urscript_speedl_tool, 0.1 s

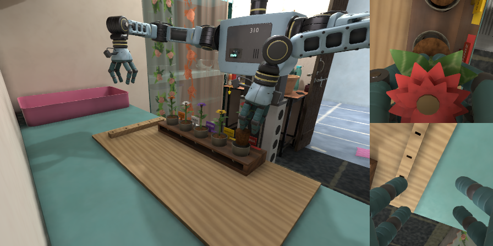R -272 130 863, 0 100 0, -92 0 38, 48, tips 19 -32 131, 19 32 131, -19 32 131, -19 -32 131. L 197 217 531, -14 98 11, 61 0 79, 1, tips 19 8 131, 19 -9 131, -19 -7 130, -19 5 131. Base. Camera 368, 0 36 93, 100 0 0

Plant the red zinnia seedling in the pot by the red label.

speedl(in_tool([0.000, 0.000, 0.000, 0.00, 0.00, 0.00]), a=5) # right
rq_move(145) # right
set_thumb([0.000, 0.000, 0.000]) # right
set_index([0.000, 0.000, 0.000]) # right
set_middle([0.000, 0.000, 0.000]) # right
set_ring([0.000, 0.000, 0.000]) # right
speedl(in_tool([-0.017, 0.001, 0.115, 0.00, 0.00, 0.00]), a=5) # left
rq_move(255) # left
set_thumb([0.000, 0.000, 0.000]) # left
set_index([0.000, 0.000, 0.000]) # left
set_middle([0.000, 0.000, 0.000]) # left
set_ring([0.000, 0.000, 0.000]) # left
set_base([0.000, 0.000, 0.00])
